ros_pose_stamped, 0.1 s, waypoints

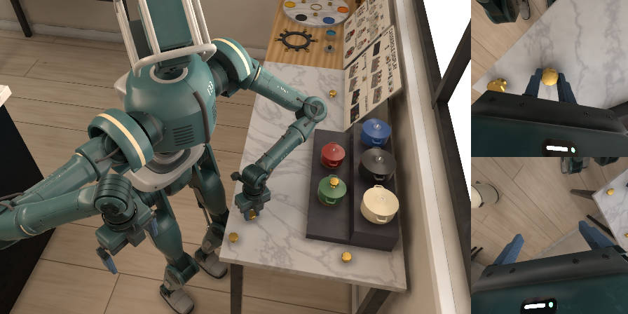R 275 -381 379, 0 0 -100, 0 100 0, 110. L 292 57 21, 0 0 -100, 38 93 0, 31. Base. Camera 737 -598 1216, -41 52 -75, 78 63 1
right_pose: {position: {x: 0.2750, y: -0.3813, z: 0.3794}, orientation: {x: 0.000, y: -1.000, z: 0.000, w: 0.000}}
right_gripper: {position: 0.1100}
left_pose: {position: {x: 0.2916, y: 0.0569, z: 0.0213}, orientation: {x: 0.192, y: 0.981, z: 0.001, w: 0.001}}
left_gripper: {position: 0.0308}
base: {forward: 0.0000, left: 0.0000, turn_left: 0.000}

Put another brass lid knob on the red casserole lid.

left_pose: {position: {x: 0.2909, y: 0.0576, z: 0.0318}, orientation: {x: 0.192, y: 0.981, z: 0.001, w: 0.001}}
left_gripper: {position: 0.0001}
base: {forward: -0.0001, left: -0.0002, turn_left: 0.000}
